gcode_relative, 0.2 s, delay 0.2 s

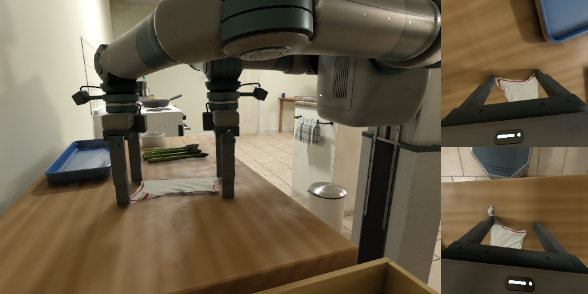R 474 184 13, 0 -1 -100, 0 100 -1, 113. L 683 183 13, 0 0 -100, -1 -100 0, 113. Base. Camera 539 742 235, -10 -96 -24, -99 11 -2

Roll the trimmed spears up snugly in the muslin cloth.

T1 G91 G1 X0.8 Y0.2 Z10.3 A0.0 B0.0 C0.0 S113.5
T2 G91 G1 X0.7 Y-0.1 Z9.8 A0.0 B0.0 C0.0 S113.2
